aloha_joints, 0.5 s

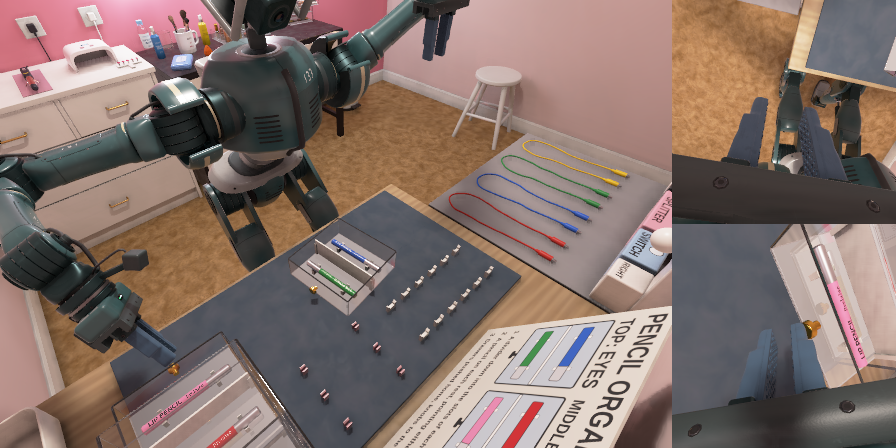R joints 105 106 -99 114 -78 59 -79, 403 -448 100, 56 29 -78, 83 -18 53, 14. L joints 147 50 -101 102 -46 114 -122, 323 235 355, 0 0 -100, 0 -100 0, 28. Torso joints 255. Base. Camera 761 -393 599, -56 45 -70, 65 76 -3
[2.564, 0.879, -1.755, 1.780, -0.799, 1.992, -2.127, 0.26, 1.827, 1.845, -1.734, 1.991, -1.366, 1.030, -1.376, 0.12, 0.255, 0.000, 0.000, 0.000]

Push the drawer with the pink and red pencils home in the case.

[2.563, 0.879, -1.755, 1.779, -0.799, 1.993, -2.127, 0.26, 1.794, 1.682, -1.750, 1.854, -1.358, 0.959, -1.369, 0.12, 0.255, 0.000, 0.000, 0.000]
